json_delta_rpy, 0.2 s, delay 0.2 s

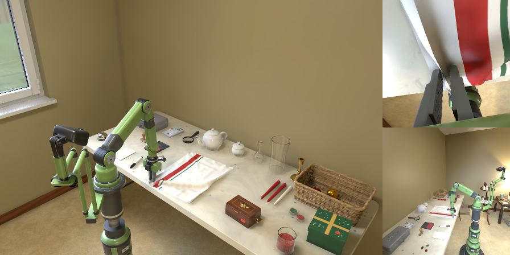R 190 255 2, -5 -7 -100, 77 -64 1, 13. Camera 363 -1301 1153, 3 89 -45, 100 -4 0

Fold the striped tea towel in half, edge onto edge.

{"arm": {"position": {"x": 0.0, "y": -0.1, "z": 17.0}, "rotation": {"roll": 0.0, "pitch": 0.0, "yaw": -0.5}, "grip": 0.33}}
